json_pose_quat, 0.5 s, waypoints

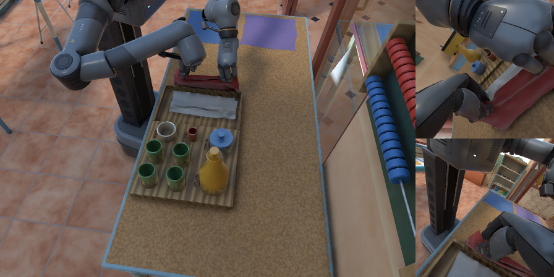R 339 -226 101, -21 -5 -98, -25 97 0, 0, tips 22 39 123, 24 55 123, 6 50 120, -13 40 67. L 496 -186 109, 19 6 -98, -26 96 1, 0, tips 23 -39 124, 24 -55 123, 6 -49 120, -13 -40 67. Base. Camera 737 -952 836, -22 54 -81, 92 39 0
{"right": {"position": [0.339, -0.226, 0.101], "rotation": [0.106, 0.125, -0.986, 0.014], "gripper": 0.000, "thumb": [0.022, 0.039, 0.123], "index": [0.024, 0.055, 0.123], "middle": [0.006, 0.050, 0.120], "ring": [-0.013, 0.040, 0.067]}, "left": {"position": [0.496, -0.186, 0.109], "rotation": [0.101, -0.131, 0.986, 0.019], "gripper": 0.000, "thumb": [0.023, -0.039, 0.124], "index": [0.024, -0.055, 0.123], "middle": [0.006, -0.049, 0.120], "ring": [-0.013, -0.040, 0.067]}, "base": [0.000, 0.000, 0.000]}

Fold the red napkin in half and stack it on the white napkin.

{"right": {"position": [0.349, -0.268, 0.078], "rotation": [0.109, 0.128, -0.986, 0.015], "thumb": [0.022, 0.044, 0.122], "index": [0.023, 0.050, 0.121], "middle": [0.006, 0.049, 0.120]}, "left": {"position": [0.508, -0.227, 0.086], "rotation": [0.105, -0.131, 0.986, 0.016], "thumb": [0.023, -0.044, 0.122], "index": [0.023, -0.049, 0.121], "middle": [0.006, -0.050, 0.120]}}
